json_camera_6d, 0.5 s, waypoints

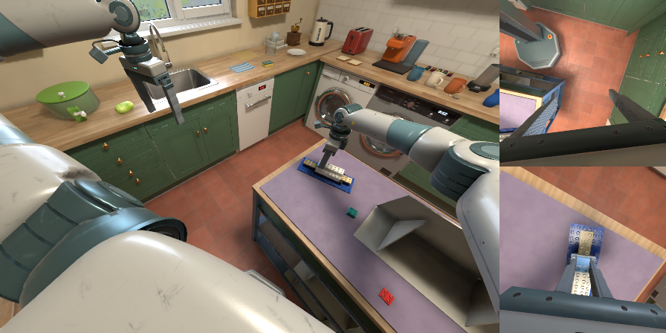R 343 -15 781, 0 63 78, 55 -65 53, 30. L -288 -179 567, 0 63 77, -86 -39 32, 128. Base. Camera 1531, 0 -63 -78
{"right": {"position": [0.343, -0.015, 0.781], "rotation": [-0.836, -0.426, 0.346, 0.549, -0.648, 0.528], "gripper": 0.030}, "left": {"position": [-0.288, -0.179, 0.567], "rotation": [-0.509, 0.667, -0.544, -0.860, -0.394, 0.323], "gripper": 0.128}, "base": [0.000, 0.000, 0.000]}

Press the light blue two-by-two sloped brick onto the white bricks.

{"right": {"position": [0.343, -0.015, 0.780], "rotation": [-0.836, -0.425, 0.346, 0.549, -0.649, 0.527], "gripper": 0.000}, "left": {"position": [-0.289, -0.178, 0.566], "rotation": [-0.509, 0.667, -0.543, -0.861, -0.395, 0.322], "gripper": 0.128}, "base": [0.000, 0.000, 0.000]}
